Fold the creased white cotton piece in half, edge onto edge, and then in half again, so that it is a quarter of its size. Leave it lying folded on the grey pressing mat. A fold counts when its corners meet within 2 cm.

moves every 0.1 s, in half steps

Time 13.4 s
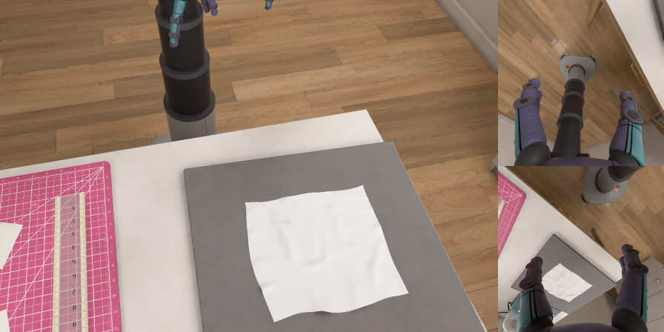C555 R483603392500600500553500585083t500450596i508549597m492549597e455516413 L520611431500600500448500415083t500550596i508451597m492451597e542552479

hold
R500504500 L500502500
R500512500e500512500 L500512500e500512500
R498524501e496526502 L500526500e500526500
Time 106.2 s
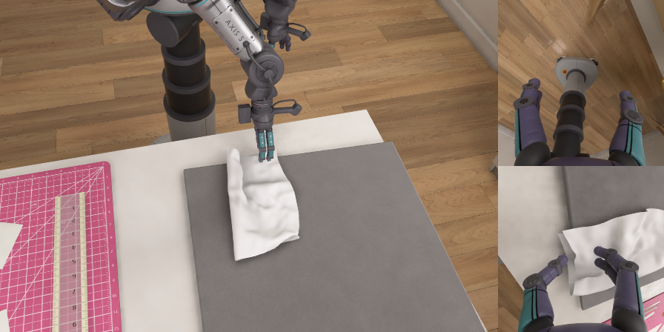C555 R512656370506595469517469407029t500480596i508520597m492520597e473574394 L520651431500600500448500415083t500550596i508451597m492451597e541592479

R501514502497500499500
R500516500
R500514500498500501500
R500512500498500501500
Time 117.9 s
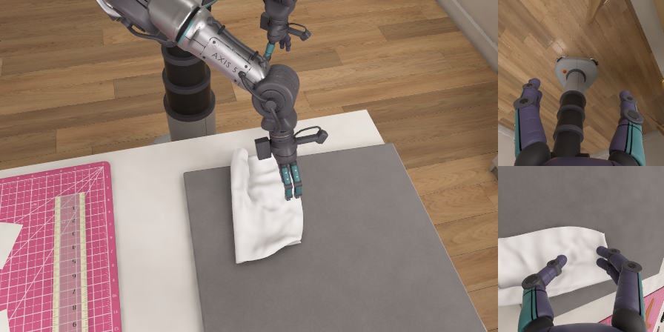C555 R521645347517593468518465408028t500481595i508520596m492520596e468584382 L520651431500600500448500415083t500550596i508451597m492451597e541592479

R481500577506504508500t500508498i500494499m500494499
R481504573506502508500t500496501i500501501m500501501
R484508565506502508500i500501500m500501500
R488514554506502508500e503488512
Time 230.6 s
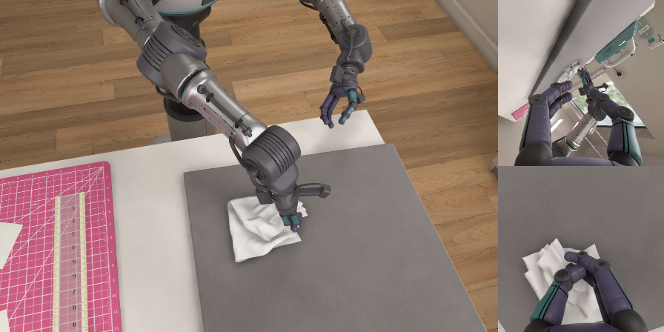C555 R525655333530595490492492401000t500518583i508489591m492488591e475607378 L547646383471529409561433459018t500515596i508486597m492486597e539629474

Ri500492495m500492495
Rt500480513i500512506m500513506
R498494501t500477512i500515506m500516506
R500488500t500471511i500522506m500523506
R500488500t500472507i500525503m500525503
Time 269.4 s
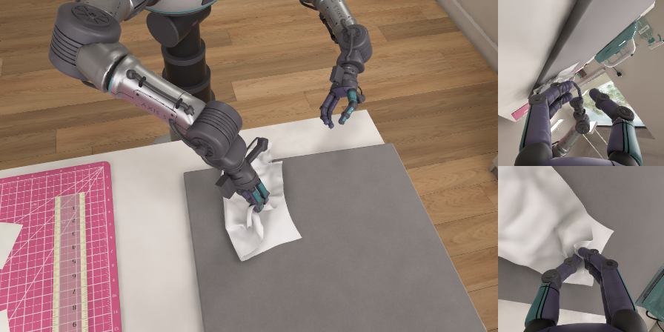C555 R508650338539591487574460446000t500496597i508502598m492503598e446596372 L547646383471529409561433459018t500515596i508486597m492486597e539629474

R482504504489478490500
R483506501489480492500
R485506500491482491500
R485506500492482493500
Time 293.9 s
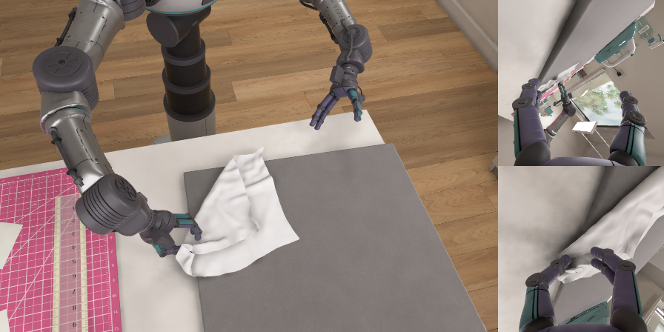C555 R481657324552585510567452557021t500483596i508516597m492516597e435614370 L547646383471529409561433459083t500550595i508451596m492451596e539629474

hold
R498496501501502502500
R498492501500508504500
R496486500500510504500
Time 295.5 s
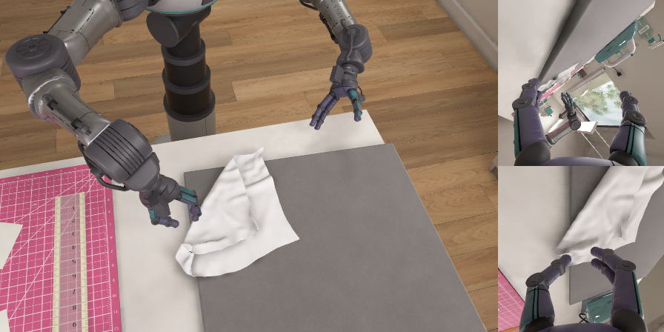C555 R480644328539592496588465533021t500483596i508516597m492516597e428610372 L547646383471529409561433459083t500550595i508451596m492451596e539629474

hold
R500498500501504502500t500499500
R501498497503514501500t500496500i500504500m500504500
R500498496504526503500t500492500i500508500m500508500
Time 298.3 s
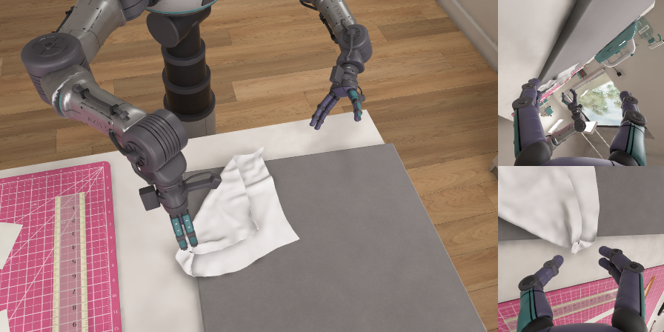C555 R481644323515596475526471408039t500474596i508525597m492525597e434608371 L547646383471529409561433459083t500550595i508451596m492451596e540629474

R500502496502532495500
R502504495499532494500e504508498
R503504496497534495500
R500504496498534496500
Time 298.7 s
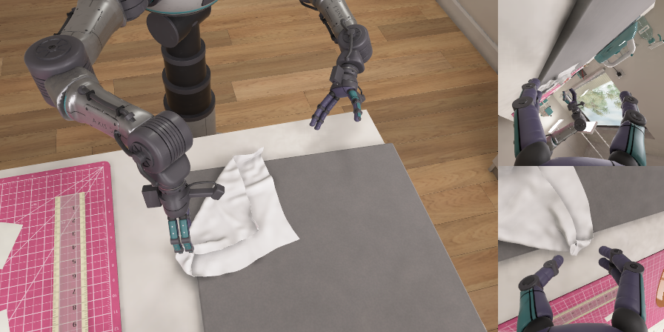C555 R482645322512595471500471404039t500474596i508525597m492525597e435609371 L547646383471529409561433459083t500550595i508451596m492451596e540629474

R500502496498532496500
R501504497497532495500
R503504496497532495500
R502504495497534495500
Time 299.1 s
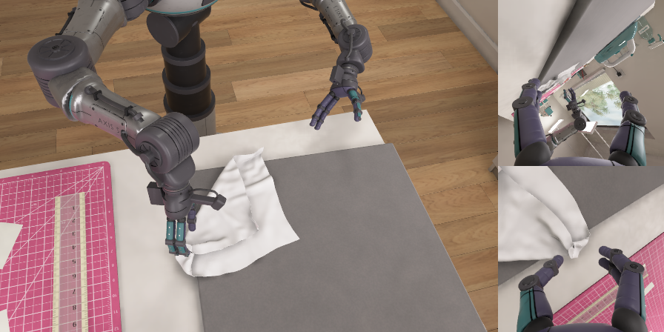C555 R482646321507594467475470408039t500474596i508525597m492525597e437609370 L547646383471529409561433459083t500550595i508451596m492451596e540629474

R503504496498534496500
R501504497496532497500
R501504497496532495500
R503502496496532495500
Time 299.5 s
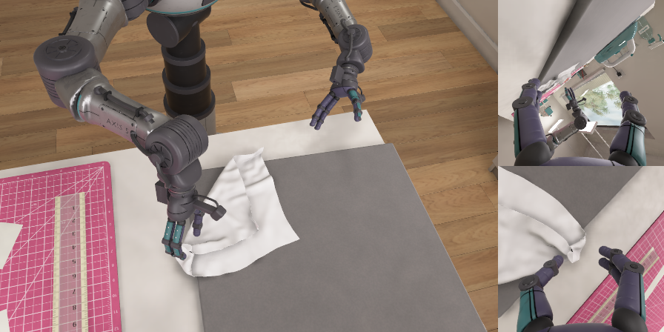C555 R482647320502593464451469418039t500474596i508525597m492525597e439609370 L547646383471529409561433459083t500550595i508451596m492451596e540629474

R503502496496532497500
R503502496496534497500
R502504495495534498500
R502504495495532498500
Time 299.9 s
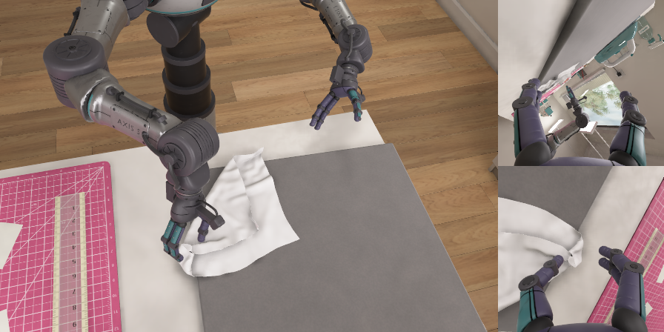C555 R483647319494592462431468435039t500474596i508525597m492525597e442608370 L547646383471529409561433459083t500550595i508451596m492451596e540629474

R503504496495532498500
R503502496495532498500e518506500
R503502496495532498500
R502504495496534500500
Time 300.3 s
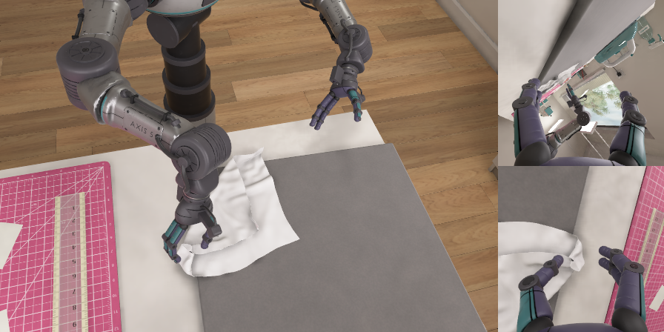C555 R483648318486591461417467455039t500474596i508525597m492525597e447609370 L547646383471529409561433459083t500550595i508451596m492451596e540629474

R502502495496534500500
R502502495496532500500
R502504495496532500500
R503504496494532501500
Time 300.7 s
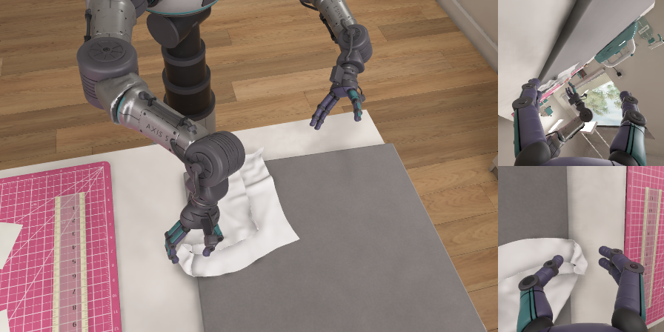C555 R484649316476589463408466479039t500474596i508525597m492525597e454609370 L547646383471529409561433459083t500550595i508451596m492451596e540629474

R503504496494532501500
R500504496496530500500
R501502497498518501500
R500500500498506501500
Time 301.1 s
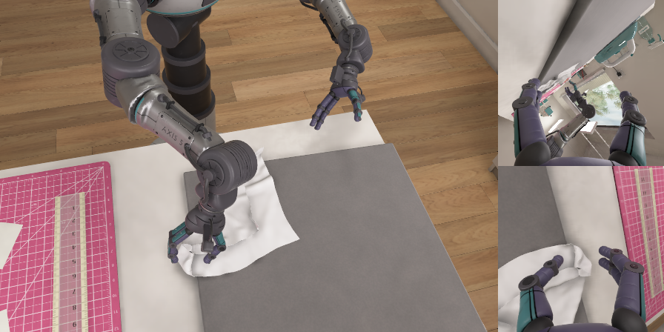C555 R484650316468588465406465499039t500474596i508525597m492525597e461610372 L547646383471529409561433459083t500550595i508451596m492451596e540629474

hold
hold
R498502501502500499500
R496508502504502498500
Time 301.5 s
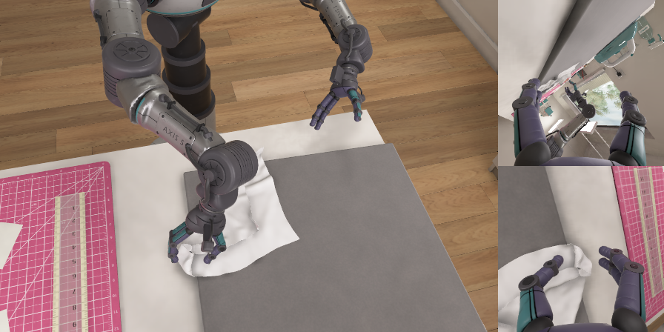C555 R484650316468588466406465499039t500474596i508525597m492525597e460610372 L547646383471529409561433459083t500550595i508451596m492451596e540629474

R496512502505502497500
R496512502505500497500
R495514503505502496500
R495516503505502496500
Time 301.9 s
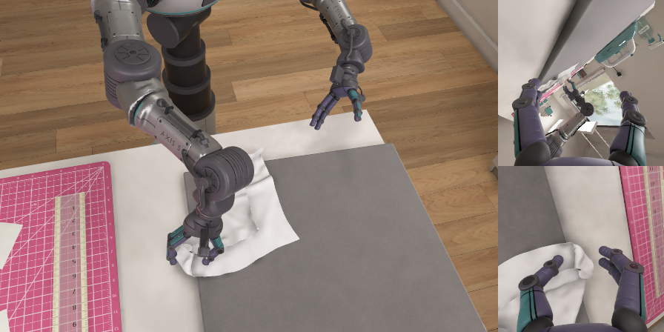C555 R483653316469590469405468499039t500474596i508525597m492525597e460611372 L547646383471529409561433459083t500550595i508451596m492451596e540629474

R496514502505502497500
R498514501505502497500
R498512501
R498508501503500496500
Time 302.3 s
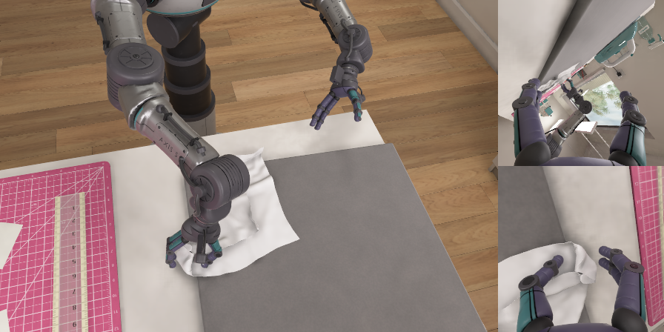C555 R483657316471592473405469499039t500474596i508525597m492525597e461613372 L547646383471529409561433459083t500550595i508451596m492451596e540629474

R494504501
R489500501
R487500500
R486498498
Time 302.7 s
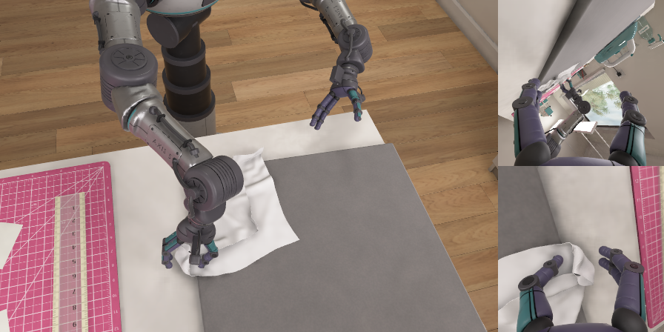C555 R481657316472592474404471499039t500474596i508525597m492525597e458613371 L547646383471529409561433459083t500550595i508451596m492451596e540629474

R486498498
R488498499
R491496500
R492496502
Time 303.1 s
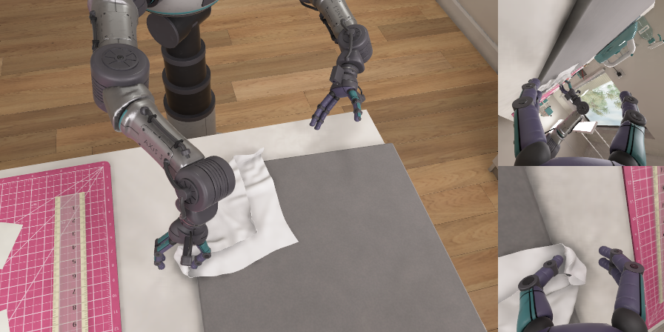C555 R478657316472592474404471499039t500474596i508525597m492525597e456612371 L547646383471529409561433459083t500550595i508451596m492451596e540629474

R494494501
R496492500
R496494502
R496494502
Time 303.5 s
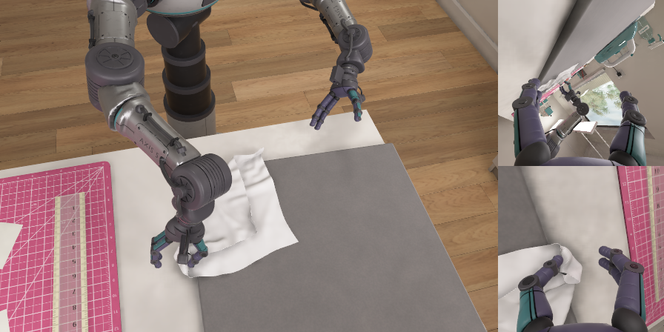C555 R477656316472592474404471499039t500474596i508525597m492525597e454612370 L547646383471529409561433459083t500550595i508451596m492451596e540629474

R498492501
R498494501
hold
hold
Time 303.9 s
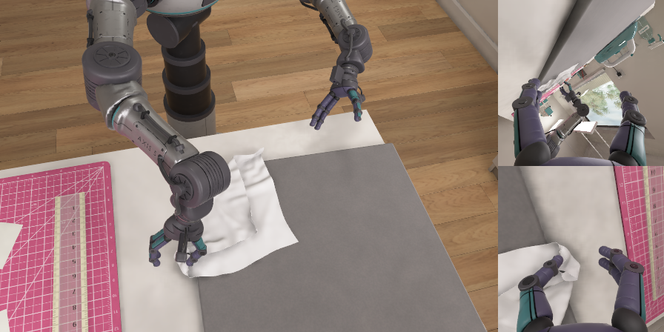C555 R477655316472592474404471499039t500474596i508525597m492525597e453611370 L547646383471529409561433459083t500550595i508451596m492451596e540629474

hold
R504496500
R511494499
R517494499
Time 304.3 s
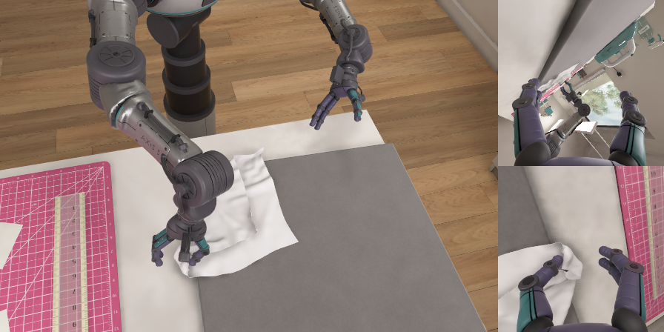C555 R478654316472592474404471499039t500474596i508525597m492525597e455611371 L547646383471529409561433459083t500550595i508451596m492451596e540629474

R520496500
R520496500
R517496499
R515498500
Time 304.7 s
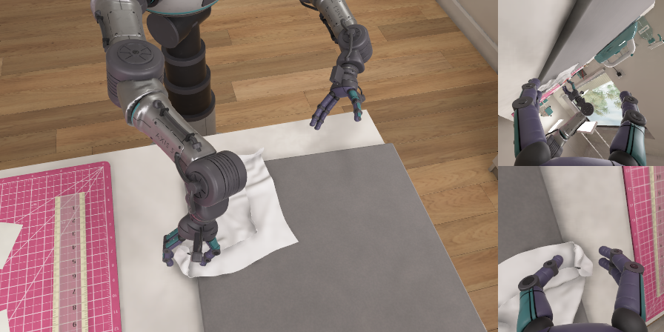C555 R482653316472592474404471499039t500474596i508525597m492525597e461611372 L547646383471529409561433459083t500550595i508451596m492451596e540629474

R513498500
hold
hold
hold
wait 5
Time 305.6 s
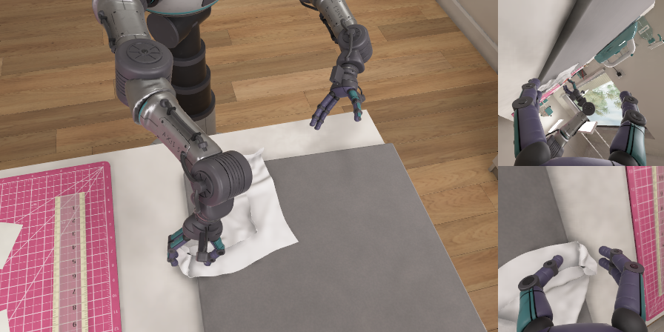C555 R484653316472592474404471499039t500474596i508525597m492525597e464612373 L547646383471529409561433459083t500550595i508451596m492451596e540629474

R509500500501498497500
R517500503
R520502506502496495500
R520504504503494492500
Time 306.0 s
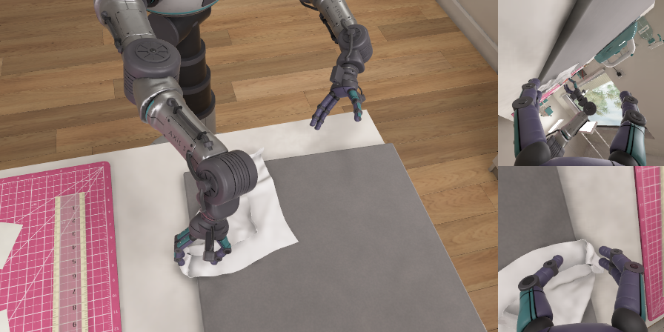C555 R487653316475593474404473497039t500474596i508525597m492525597e467612374 L547646383471529409561433459083t500550595i508451596m492451596e540629474

R519506502502492490500
R517508503502492490500
R512508503504494489500
R510508502504494489500
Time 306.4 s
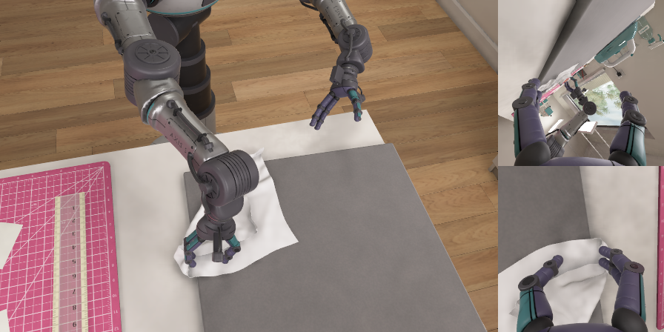C555 R491655317483595475402481491039t500474596i508525597m492525597e467613374 L547646383471529409561433459083t500550595i508451596m492451596e540629474

R507510501504492489500
R504510503502492490500
R501510502503494492500
R499508503503494492500
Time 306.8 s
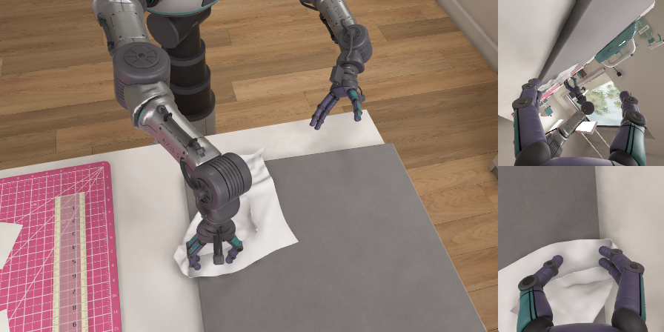C555 R492658317491597477402488485039t500474596i508525597m492525597e464613373 L546646383471529409561433459083t500550595i508451596m492451596e540629474

R501508502503494492500
R500506500502496495500
R500504500501498497500
hold
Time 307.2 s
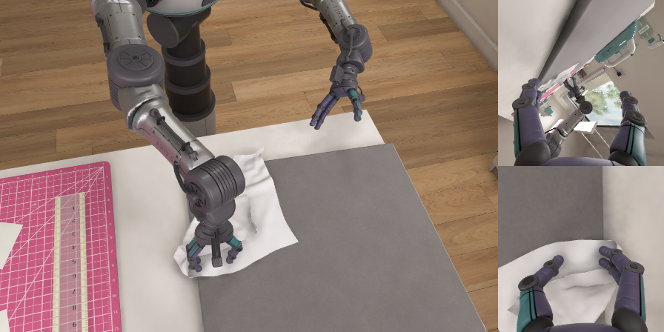C555 R492659317497598478402493482039t500475596i508525597m492525597e461614372 L547646383471529409561433459083t500550595i508451596m492451596e540629474

hold
R490504498500500500500t500495500i500503500m500503500
R483504497501500497500t500491500i500507500m500507500
R488504497t500491500i500507500m500507500
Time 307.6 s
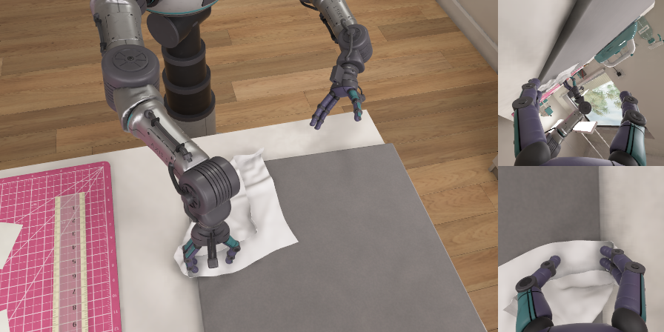C555 R491659317498598479402494482047t500469596i508527597m492527597e459614371 L547646383471529409561433459083t500550595i508451596m492451596e540629474

R495504498500500500500t500493500
R497506499500500491500
R497508499503500483500
R497506499503500488500
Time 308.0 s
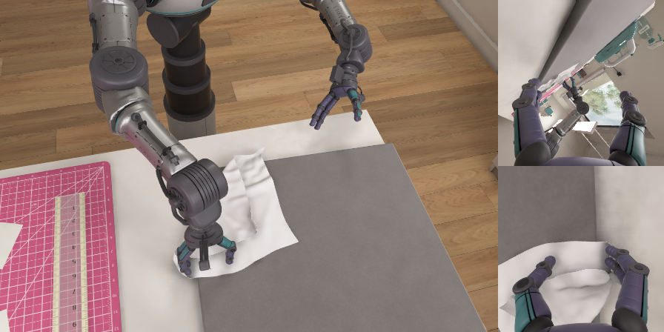C555 R490660317506598480402502482056t500465596i508532597m492532597e455614370 L546646383471529409561433459083t500550595i508451596m492451596e540629474

Rt500498501
hold
Rt500500501
hold
Rt500498500i500503500m500503500
R497504499501498502500t500494499i500506500m500506500
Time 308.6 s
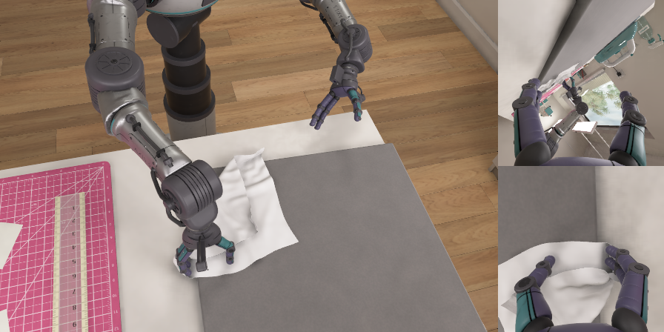C555 R490660317508598480402504482057t500465597i508533597m492533597e454614370 L547646383471529409561433459083t500550595i508451596m492451596e540629474

R496504497500496500500t500490499i500508500m500508500
R495506498499494498500t500490499
R494504496499492498500t500492499
R494504496502492499500
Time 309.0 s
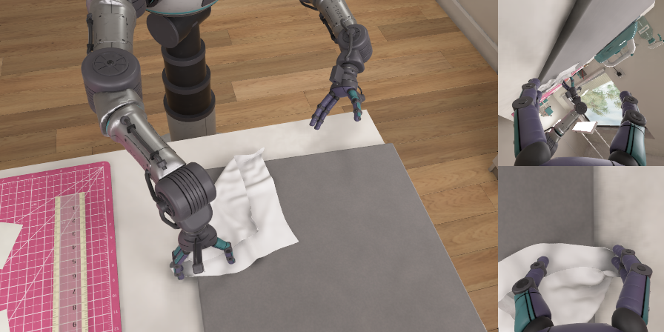C555 R488660316510598480403506478072t500456596i508540597m492540597e453614370 L546646383471529409561433459083t500550595i508451596m492451596e540629474

R495504498
R497504499500498500500t500498499
R498502501
Rt500501500
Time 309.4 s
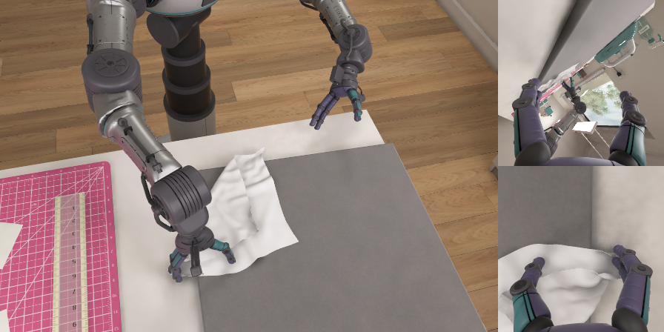C555 R488660316512598481403507476076t500453595i508540597m492540597e453615370 L547646383471529409561433459083t500550595i508451596m492451596e540629474

Rt500502501
Rt500503501
Rt500504501
R500500500501498502500t500503501i500503500m500503500
R499500498501494502500t500499501i500506500m500506500
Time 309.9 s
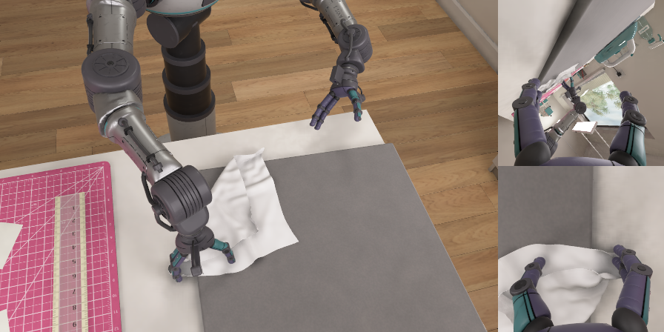C555 R488660316511598482403506475076t500454595i508541597m492541597e453615370 L547646383471529409561433459083t500550595i508451596m492451596e540629474

R496500495499490503500t500496501i500508500m500508500
R495500494499488503500t500498501i500506500m500506500
R495502494499486503500t500501502
R495502494499486503500t500503502
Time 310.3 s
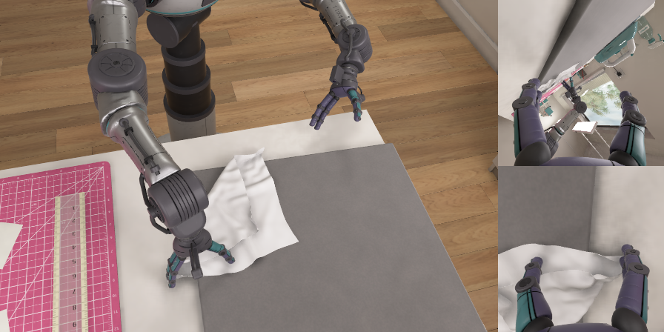C555 R487660314512598482406505467083t500450596i508549597m492549597e455615370 L547646383471529409561433459083t500550595i508451596m492451596e540629474

R495502494499490503500t500505502
R496502497498494501500t500506503
Rt500507503
hold
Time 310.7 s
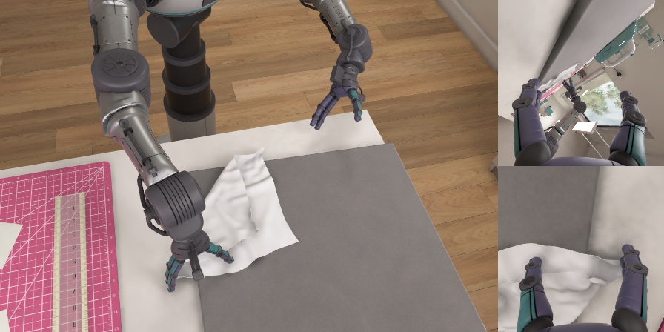C555 R486660314513598482408505462083t500449596i508549597m492549597e456615371 L547646383471529409561433459083t500550595i508451596m492451596e540629474

R497502499501500502500
hold
hold
R500494500
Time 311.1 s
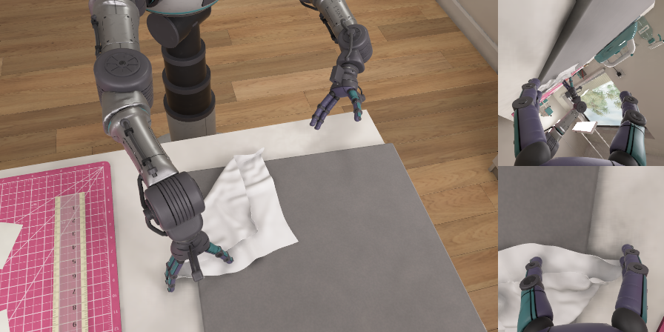C555 R486660314513598483408506462083t500449596i508549597m492549597e457615371 L547646383471529409561433459083t500550595i508451596m492451596e540629474

R500484500
R500480500t500503501
R498480501t500497499
R500488500t500495498
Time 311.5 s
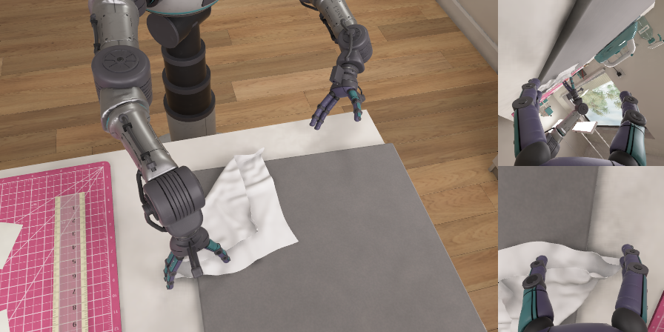C555 R486656314512598483408505462083t500454598i508549597m492549597e456613371 L547646383471529409561433459083t500550595i508451596m492451596e540629474

R500494500
hold
hold
R494496501t500501500i500498500m500498500
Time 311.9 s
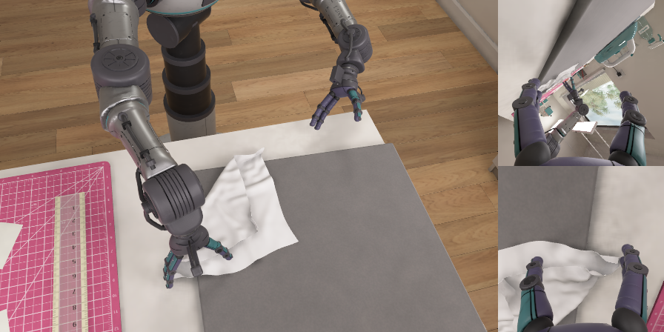C555 R486656314512598483408505462083t500450596i508549597m492549597e457613371 L547646383471529409561433459083t500550595i508451596m492451596e540629474

R489494501499502498500t500505500i500495500m500495500
R483492501t500508500i500492500m500492500
R481492502499502498500t500510500i500490500m500490500
R478494501498502496500t500510500i500489500m500490500
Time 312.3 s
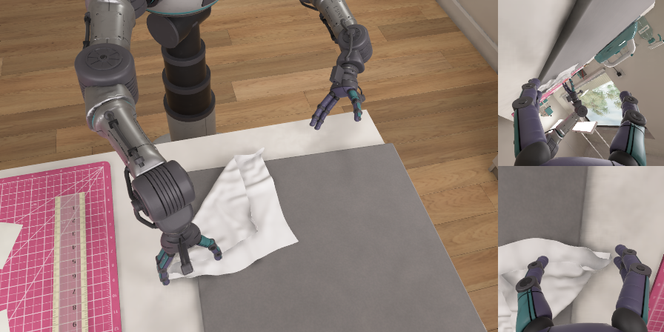C555 R483654314513597482407506463071t500458597i508541597m492541597e450612370 L547646383471529409561433459083t500550595i508451596m492451596e540629474

R476494500498502496500t500508500i500489500m500489500
R473494499498502496500t500506500i500496500m500496500
R476494500t500505500i500496500m500496500
R478496499499502498500t500499500i500498500
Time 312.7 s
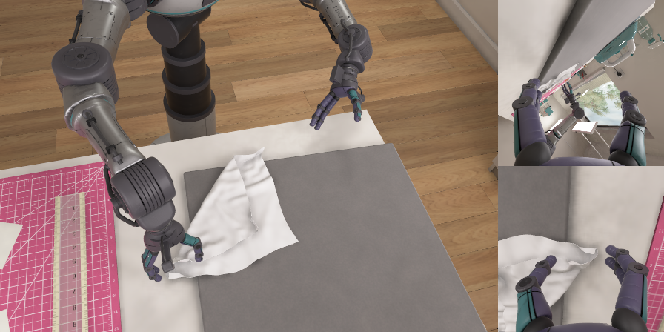C555 R478653314515597481407508464054t500467597i508532597m492532597e443611370 L547646383471529409561433459083t500550595i508451596m492451596e540629474

R482500500t500501500i500494500m500494500
R489500501t500498500i500498500m500498500
Rt500503500
Ri500499500m500499500
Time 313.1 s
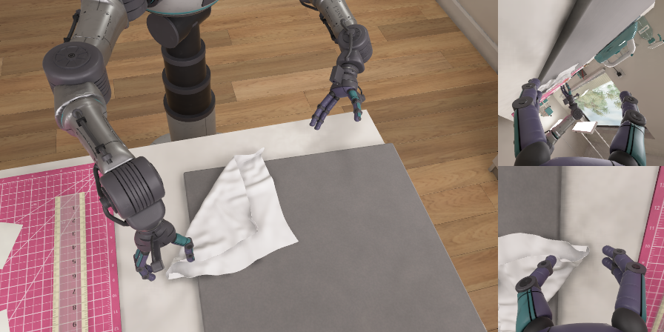C555 R475653313516597480407508465051t500466597i508529597m492529597e441611370 L547646383471529409561433459083t500550595i508451596m492451596e540629474

Rt500508499i500495499m500495499
Rt500502500i500501500m500501500
Rt500500499i500502500m500502500
R500500500499502498500t500499500i500498500m500498500
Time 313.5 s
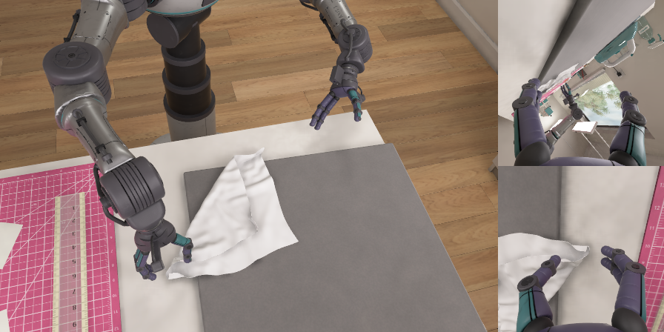C555 R475653313516597480407508465046t500471596i508528597m492528597e441611370 L547646383471529409561433459083t500550595i508451596m492451596e540629474

R497498499501504493500t500504500i500495500m500495500
R494498496504506489500t500508500
R493500494504508485500i500495500m500495500
R494502496505510482500i500495500m500495500
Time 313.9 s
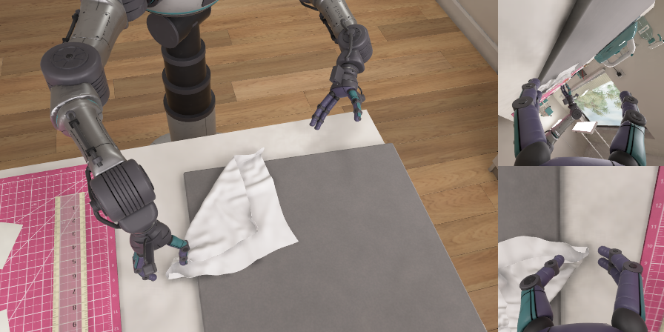C555 R474653313522596481406516469036t500476596i508523597m492524597e439612370 L547646383471529409561433459083t500550595i508451596m492451596e540629474

R494502496504510480500t500503500i500497500m500497500
R494502496506510480500t500506499i500496499m500496499
R492504497507512477500t500501500i500498500m500498500
R492506497507514477500t500502500i500498500m500498500
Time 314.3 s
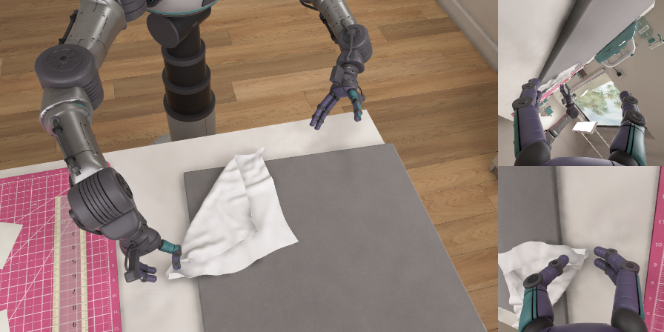C555 R473654312536592483408532478027t500481596i508519596m492519596e436613370 L547646383471529409561433459083t500550595i508451596m492451596e540629474

R495506498505512478500t500500501
R496506497504512476500
R496508500507512477500
R496508500507512477500t500500499
